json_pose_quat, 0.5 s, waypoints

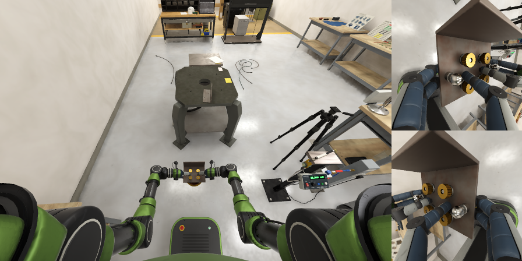R 447 -39 71, 14 59 -79, 9 -80 -59, 25, tips 0 -19 146, 12 26 148, -12 20 147. L 445 61 74, 18 -58 -79, -7 -81 58, 27, tips 0 18 145, 12 -29 149, -12 -22 148. Base. Head 0 52. Camera 114 -3 1023, 62 0 -79, 0 -100 0
{"right": {"position": [0.447, -0.039, 0.071], "rotation": [0.312, -0.947, -0.022, -0.079], "gripper": 0.025, "thumb": [0.000, -0.019, 0.146], "index": [0.012, 0.026, 0.148], "middle": [-0.012, 0.020, 0.147]}, "left": {"position": [0.445, 0.061, 0.074], "rotation": [0.306, 0.947, -0.005, 0.098], "gripper": 0.027, "thumb": [0.000, 0.018, 0.145], "index": [0.012, -0.029, 0.149], "middle": [-0.012, -0.022, 0.148]}, "base": [0.000, 0.000, 0.000], "head": [0.001, 0.901]}

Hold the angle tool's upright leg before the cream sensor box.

{"right": {"position": [0.446, -0.036, 0.074], "rotation": [0.302, -0.949, -0.026, -0.083], "gripper": 0.010, "thumb": [0.000, -0.018, 0.146], "index": [0.012, 0.017, 0.146], "middle": [-0.012, 0.012, 0.146]}, "left": {"position": [0.444, 0.063, 0.078], "rotation": [0.301, 0.948, -0.008, 0.100], "gripper": 0.012, "index": [0.012, -0.017, 0.146], "middle": [-0.012, -0.017, 0.146]}, "base": [0.000, 0.000, 0.001], "head": [-0.001, 0.901]}
